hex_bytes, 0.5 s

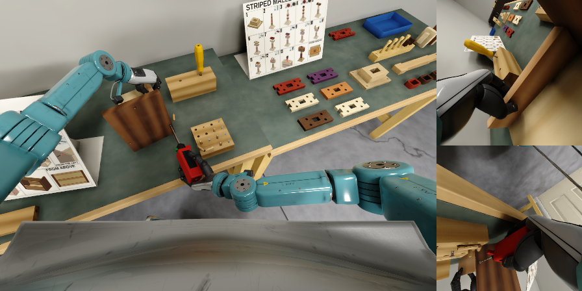R -91 558 246, -54 1 84, -59 71 -38, 35, tips 4 22 123, 21 69 125, 6 76 126. L -259 546 527, -14 96 25, -86 1 -52, 11, tips 13 -35 124, 21 -60 125, 6 -61 125. Base. Head 0 62. Camera 1409, 0 88 47, 100 0 0

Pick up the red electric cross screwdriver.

802801819800800800C8F800800800800800800800800800800800800800800800FEF800800800800800800800800800800800800800800
